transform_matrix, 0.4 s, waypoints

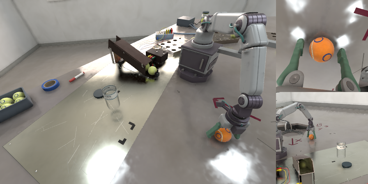R 388 331 752, 0 -1 -100, -66 75 0, 100. Camera 822 289 1288, -48 -55 -68, -71 70 -6
matrix: -0.753 -0.658 -0.003 0.388 -0.658 0.753 -0.007 0.331 0.007 -0.003 -1.000 0.752; gripper: 0.100

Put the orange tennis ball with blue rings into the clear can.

matrix: -0.754 -0.657 -0.001 0.388 -0.657 0.754 0.002 0.331 -0.001 0.002 -1.000 0.752; gripper: 0.060
